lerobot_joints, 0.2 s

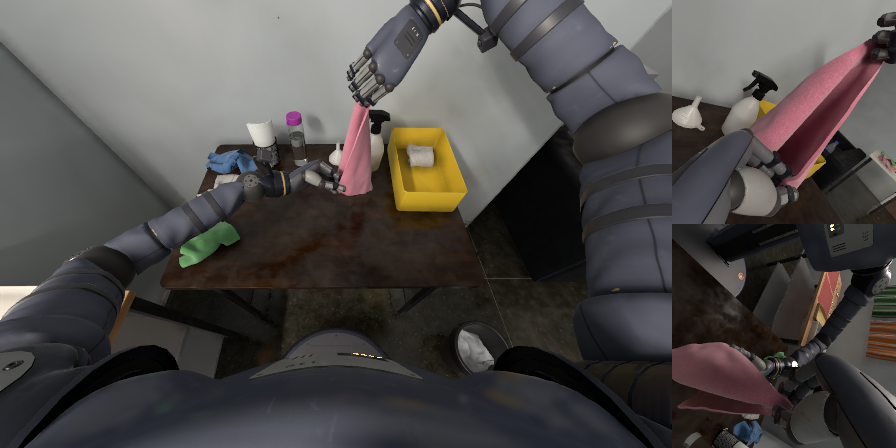R joints 92 29 -67 74 120 -90 -119, 578 -57 1063, 45 47 -76, -87 44 -24, 0, tips 17 44 122, 21 59 126, 4 54 124, -12 52 122, -28 54 110. L joints 44 39 -62 96 121 -25 14, 520 -14 865, -31 -92 -25, -95 32 0, 0, tips 15 -37 126, 21 -53 126, 3 -50 127, -13 -47 122, -27 -49 109. Torso joints 602. Base. Head 0 57. Camera 120 0 1300, 54 0 -84, 0 -100 0
{"right_j1.pos": 92.1, "right_j2.pos": 29.0, "right_j3.pos": -66.8, "right_j4.pos": 74.2, "right_j5.pos": 119.8, "right_j6.pos": -89.8, "right_j7.pos": -118.8, "right_grip.pos": 0, "right_thumb_x.pos": 17.4, "right_thumb_y.pos": 43.8, "right_thumb_z.pos": 121.9, "right_index_x.pos": 21.5, "right_index_y.pos": 59.0, "right_index_z.pos": 125.6, "right_middle_x.pos": 3.6, "right_middle_y.pos": 54.0, "right_middle_z.pos": 124.0, "right_ring_x.pos": -12.3, "right_ring_y.pos": 51.7, "right_ring_z.pos": 121.6, "right_little_x.pos": -27.8, "right_little_y.pos": 53.7, "right_little_z.pos": 109.5, "left_j1.pos": 44.0, "left_j2.pos": 39.2, "left_j3.pos": -62.0, "left_j4.pos": 95.6, "left_j5.pos": 120.8, "left_j6.pos": -24.7, "left_j7.pos": 13.6, "left_grip.pos": 0, "left_thumb_x.pos": 15.1, "left_thumb_y.pos": -37.5, "left_thumb_z.pos": 125.8, "left_index_x.pos": 21.4, "left_index_y.pos": -52.8, "left_index_z.pos": 126.3, "left_middle_x.pos": 3.0, "left_middle_y.pos": -50.4, "left_middle_z.pos": 126.8, "left_ring_x.pos": -12.9, "left_ring_y.pos": -47.3, "left_ring_z.pos": 121.6, "left_little_x.pos": -27.3, "left_little_y.pos": -49.1, "left_little_z.pos": 109.2, "t1.pos": 602.4, "forward.pos": 0.0, "left.pos": 0.0, "turn_left.pos": 0.0, "pan.pos": 0.1, "tilt.pos": 57.4}

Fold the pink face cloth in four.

{"right_j1.pos": 92.5, "right_j2.pos": 30.6, "right_j3.pos": -67.6, "right_j4.pos": 77.9, "right_j5.pos": 118.0, "right_j6.pos": -86.8, "right_j7.pos": -110.9, "right_grip.pos": 0, "right_thumb_x.pos": 16.5, "right_thumb_y.pos": 50.5, "right_thumb_z.pos": 119.2, "right_index_x.pos": 20.9, "right_index_y.pos": 51.3, "right_index_z.pos": 122.2, "right_middle_x.pos": 3.8, "right_middle_y.pos": 52.5, "right_middle_z.pos": 123.2, "right_ring_x.pos": -12.4, "right_ring_y.pos": 52.1, "right_ring_z.pos": 121.7, "right_little_x.pos": -27.8, "right_little_y.pos": 53.7, "right_little_z.pos": 109.5, "left_j1.pos": 46.6, "left_j2.pos": 41.1, "left_j3.pos": -63.8, "left_j4.pos": 96.3, "left_j5.pos": 119.0, "left_j6.pos": -26.0, "left_j7.pos": 15.5, "left_grip.pos": 0, "left_thumb_x.pos": 16.1, "left_thumb_y.pos": -58.5, "left_thumb_z.pos": 118.3, "left_index_x.pos": 20.1, "left_index_y.pos": -41.3, "left_index_z.pos": 121.8, "left_middle_x.pos": 4.0, "left_middle_y.pos": -43.8, "left_middle_z.pos": 123.7, "left_ring_x.pos": -12.9, "left_ring_y.pos": -48.1, "left_ring_z.pos": 121.6, "left_little_x.pos": -28.0, "left_little_y.pos": -49.4, "left_little_z.pos": 109.1, "t1.pos": 602.4, "forward.pos": 0.0, "left.pos": 0.0, "turn_left.pos": 0.0, "pan.pos": 0.1, "tilt.pos": 57.4}
